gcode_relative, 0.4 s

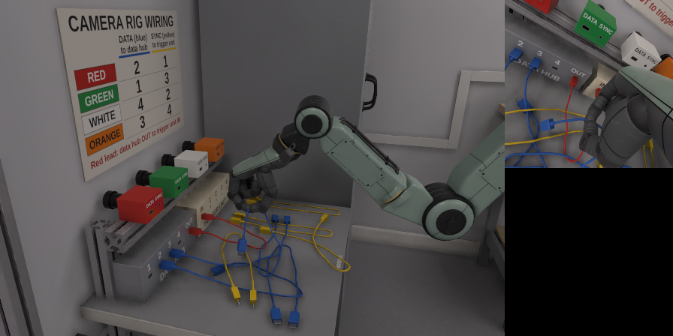R 649 307 98, 0 5 -100, 99 10 0, 0, tips 22 50 128, 26 61 129, 8 54 76, -13 52 67. Camera 197 963 512, 53 -77 -36, -83 -56 0

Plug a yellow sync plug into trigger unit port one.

G91 G1 X-23.9 Y-6.7 Z-0.5 A0.0 B0.0 C3.5 S0.2
